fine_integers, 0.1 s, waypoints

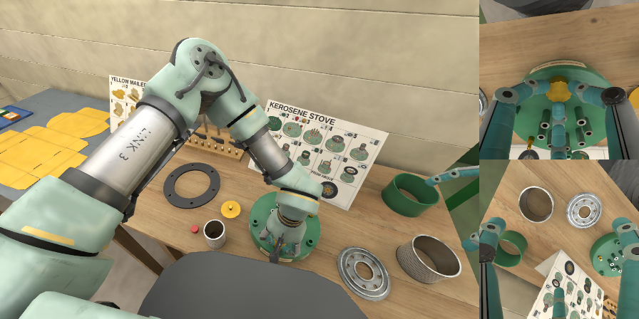R 378 -401 298, 0 0 -100, 1 100 0, 142, tips 0 -82 147, 71 41 147, -71 41 147. L 335 -56 89, 0 1 -100, -23 97 1, 28, tips 0 22 147, 20 -11 147, -19 -12 147. Base. Camera 104 13 644, 68 14 -72, 20 -98 0
37793,-40112,29780,-136,-31393,29,14210,0,-8185,14667,7074,4077,14673,-7075,4074,14673,33458,-5649,8873,-3673,31193,94,2844,0,2183,14660,1986,-1145,14671,-1851,-1174,14665,0,0,0

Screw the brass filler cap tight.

37775,-40051,29751,-20,-31392,1,14210,0,-8180,14669,7073,4070,14675,-7073,4070,14675,33559,-5665,9567,-4165,31133,103,1973,0,1883,14461,1492,-837,14471,-1649,-874,14465,39,-7,9
